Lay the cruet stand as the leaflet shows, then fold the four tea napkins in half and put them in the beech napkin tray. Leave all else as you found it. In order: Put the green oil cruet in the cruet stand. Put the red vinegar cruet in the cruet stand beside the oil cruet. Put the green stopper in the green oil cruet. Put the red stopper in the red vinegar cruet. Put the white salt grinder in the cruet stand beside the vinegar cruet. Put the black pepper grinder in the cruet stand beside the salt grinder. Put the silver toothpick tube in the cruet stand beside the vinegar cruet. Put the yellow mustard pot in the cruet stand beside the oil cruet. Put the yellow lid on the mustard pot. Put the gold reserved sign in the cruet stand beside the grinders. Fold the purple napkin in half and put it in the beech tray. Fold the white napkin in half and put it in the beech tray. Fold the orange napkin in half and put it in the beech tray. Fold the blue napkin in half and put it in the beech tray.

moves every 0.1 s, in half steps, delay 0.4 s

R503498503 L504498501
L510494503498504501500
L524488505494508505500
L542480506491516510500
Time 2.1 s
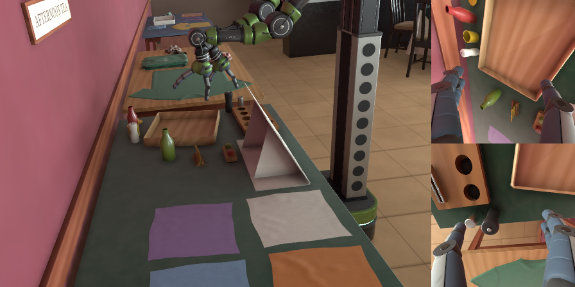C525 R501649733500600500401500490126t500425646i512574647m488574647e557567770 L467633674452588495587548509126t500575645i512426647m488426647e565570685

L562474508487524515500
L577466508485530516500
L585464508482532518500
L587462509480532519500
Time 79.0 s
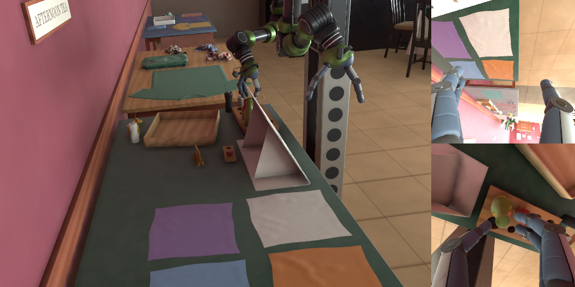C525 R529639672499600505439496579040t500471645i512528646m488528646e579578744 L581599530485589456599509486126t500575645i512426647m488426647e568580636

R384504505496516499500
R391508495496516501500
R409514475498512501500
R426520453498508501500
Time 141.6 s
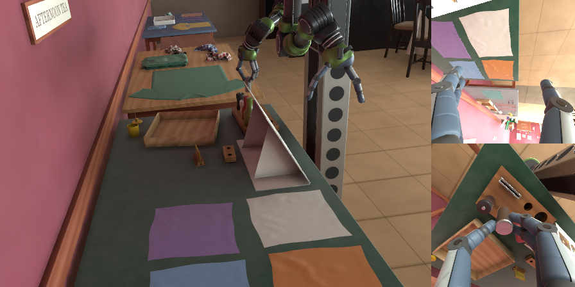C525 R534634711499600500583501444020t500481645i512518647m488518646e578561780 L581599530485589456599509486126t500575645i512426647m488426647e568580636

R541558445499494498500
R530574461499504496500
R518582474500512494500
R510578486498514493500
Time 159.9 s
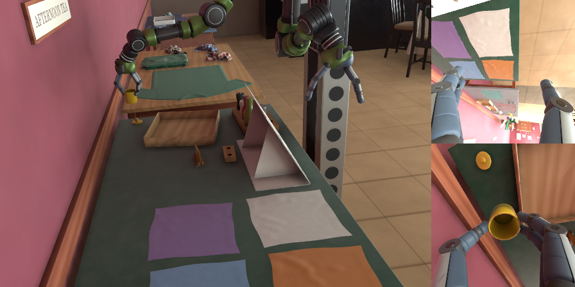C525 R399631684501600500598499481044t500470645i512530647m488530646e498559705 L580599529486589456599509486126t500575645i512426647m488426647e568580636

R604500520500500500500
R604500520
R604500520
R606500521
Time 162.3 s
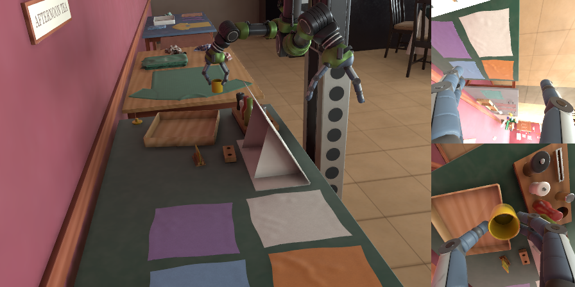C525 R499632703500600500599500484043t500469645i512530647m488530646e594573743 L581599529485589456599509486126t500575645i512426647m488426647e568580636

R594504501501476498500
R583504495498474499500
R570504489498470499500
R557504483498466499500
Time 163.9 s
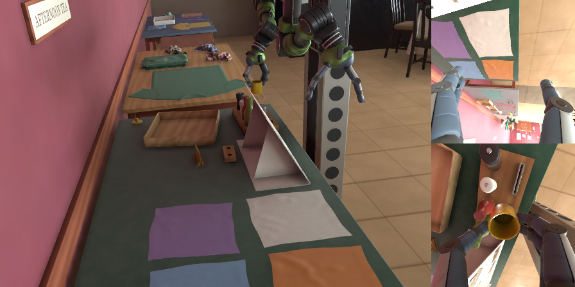C525 R542635695500600500587500549043t500469645i512530647m488530646e557558787 L581598530485589456599509486126t500575645i512426647m488426647e568580636

R522530440499462498500
R519536441499466498500
R515548448499472498500
R511560457501478498500
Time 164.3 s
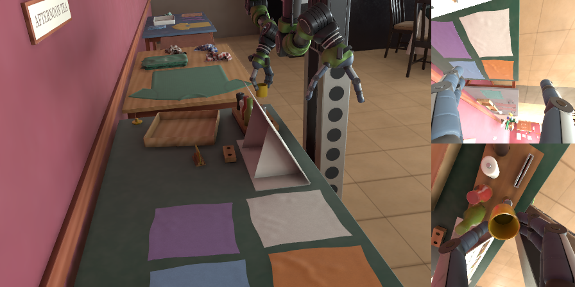C525 R546638689499600500577500564043t500469645i512530647m488530646e551560783 L580599530486589456599509486126t500575645i512426647m488426647e568580636

R505576470501486498500
R500586479501492498500
R500580487
R498566493501500498500
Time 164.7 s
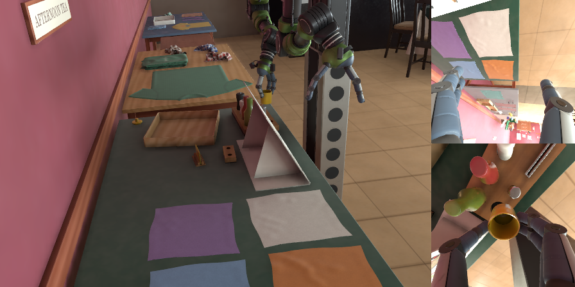C525 R549645679501600500561499579043t500469645i512530647m488530646e554567775 L581599530485589456599509486126t500575645i512426647m488426647e568580636

R499542496501500498500
hold
hold
hold
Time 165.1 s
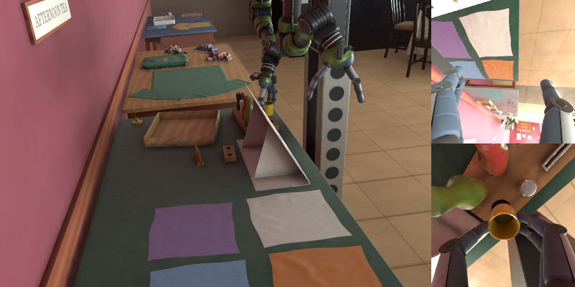C525 R550656676501600501558498582043t500469645i512530647m488530646e556570770 L581599530485589456599509486126t500575645i512426647m488426647e568580636

hold
hold
hold
R500500500
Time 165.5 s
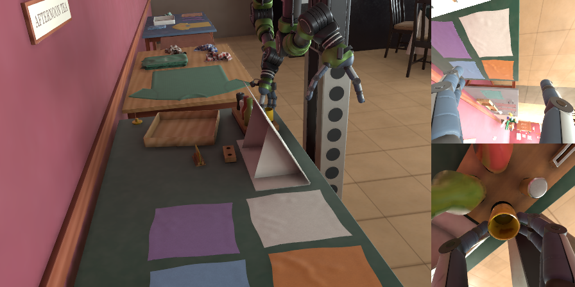C525 R549662675502600501557498582043t500469645i512530647m488530646e557571768 L581599530485589456599509486126t500575645i512426647m488426647e568580636

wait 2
R498504499
R496506499
R496508499
R498506499502500501500
R500504500
R500502500
hold
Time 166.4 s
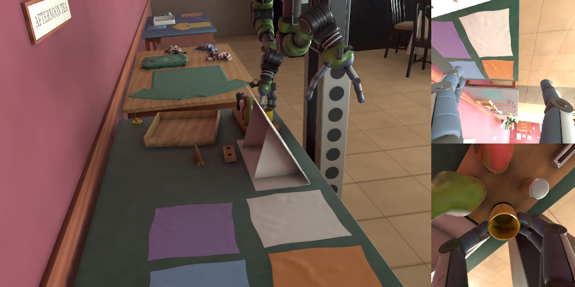C525 R549663675502600501558497582043t500469645i512530647m488530646e557571767 L581599530485589456599509486126t500575645i512426647m488426647e568580636

hold
hold
hold
R502502499
hold
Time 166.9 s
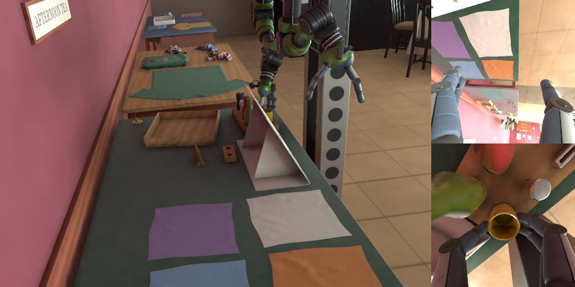C525 R549663675502600502558497582043t500469645i512530647m488530646e557572767 L581599530485589456599509486126t500575645i512426647m488426647e568580636

R502504499
R500506500
R500508500
R500510500
R502510501
R502512501
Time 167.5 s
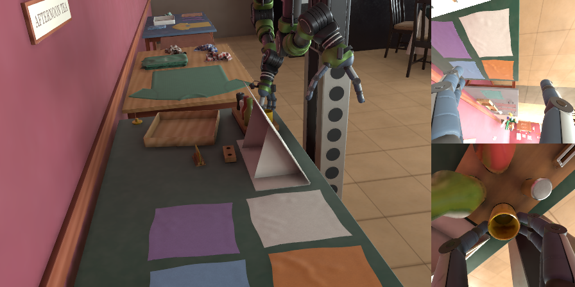C525 R549664675502600502557497582043t500469645i512530647m488530646e557572767 L581599530485589456599509486126t500575645i512426647m488426647e568580636

R500514500
R500514500
R500514500
R502512501
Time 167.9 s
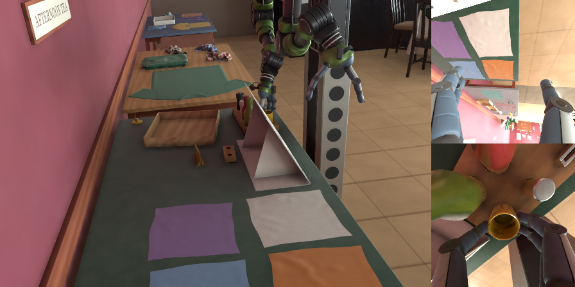C525 R549666675502600502557497582043t500469645i512530647m488530646e557572766 L581599530485589456599509486126t500575645i512426647m488426647e568580636

R502512501
R502510501
R500506500
hold
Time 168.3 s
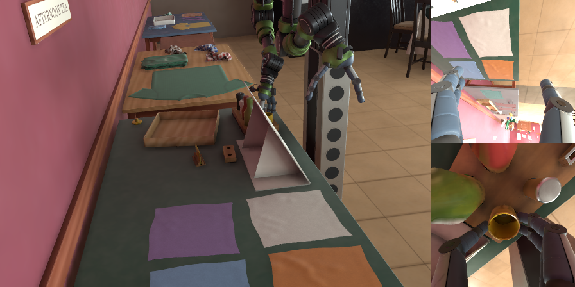C525 R549668675502600502558497582043t500469645i512530647m488530646e557573765 L581599530485589456599509486126t500575645i512426647m488426647e568580636

Rt500515497m500485496
R500500500
hold
hold
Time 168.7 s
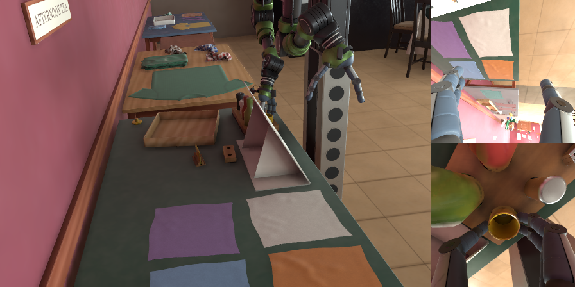C525 R549669675502600502557497582043t500469645i512530647m488530646e557573764 L581599530485589456599509486126t500575645i512426647m488426647e568580636

Rt500508499i500493499m500493499
Rt500501500i500500501m500500501
Rt500499500i500502500m500502500
Rt500497500i500502500m500502500
Rt500496499i500503499m500503499
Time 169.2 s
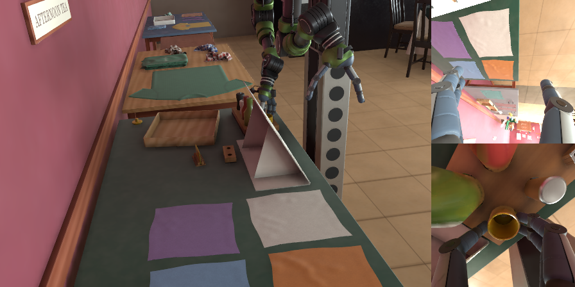C525 R549669675502600502557497582044t500469645i512529646m488530646e557573764 L581599530485589456599509486126t500575645i512426647m488426647e568580636

Rt500493500i500507500m500506500
Rt500495500i500506500
Ri500504500
hold
hold
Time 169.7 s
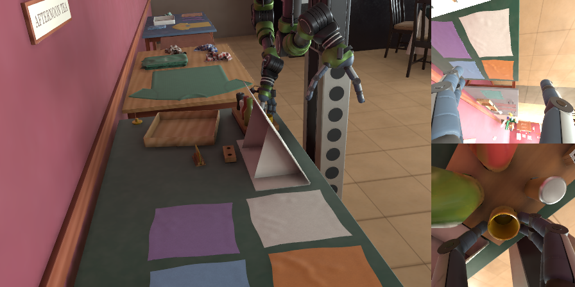C525 R549669675502600502557497582051t500465645i512533647m488533646e557573764 L581599530485589456599509486126t500575645i512426647m488426647e568580636

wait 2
R502480501
R502458501
R500424500
R499402502
R498390508500506500500
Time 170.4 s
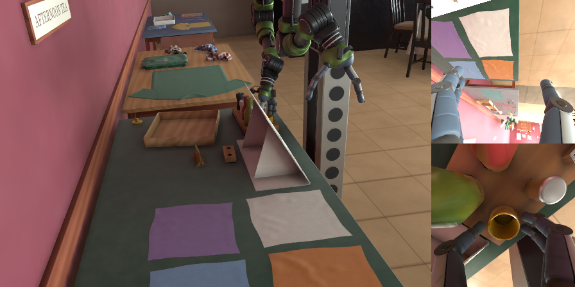C525 R549669675502600502557497582060t500461645i512538647m488538647e557573764 L581599530485589456599509486126t500575645i512426647m488426647e568580636

R497396516500510500500
R498426514
hold
R501486504
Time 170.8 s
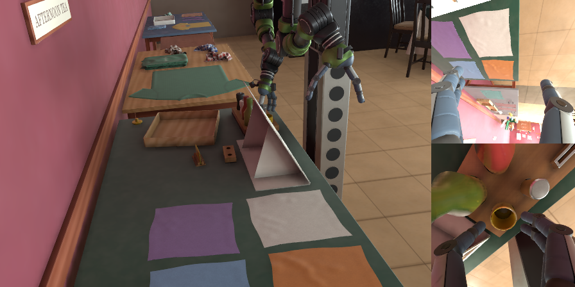C525 R549658675502600502558497582060t500461645i512538647m488538647e557570770 L581599530485589456599509486126t500575645i512426647m488426647e568580636

hold
hold
hold
R496482520499514502500t500508500i500491500m500492500
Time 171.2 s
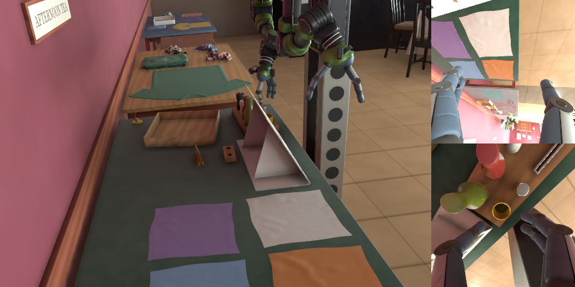C525 R548646677502600502561497579060t500461645i512538647m488538647e557568773 L581599530485589456599509486126t500575645i512426647m488426647e568580636

R490466541498528501500t500502500i500498500m500498500
R486452563497540503500t500508499i500494499m500494499
R482452570497544503500t500505500i500495500m500495500
R476458566499546504500
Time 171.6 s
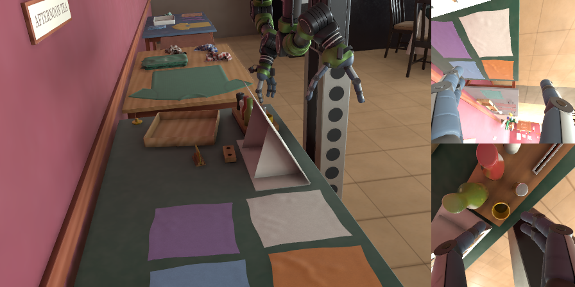C525 R548646678502600502562497578057t500462645i512537647m488536647e557568774 L581599530485589456599509486126t500575645i512426647m488426647e568580636

R470468560499546502500t500504500i500495500m500496500
R462478549499546502500t500505499i500496499m500496499
R458486544499546502500t500502500i500498500m500498500
R457490539502548501500t500505499i500496499m500496499
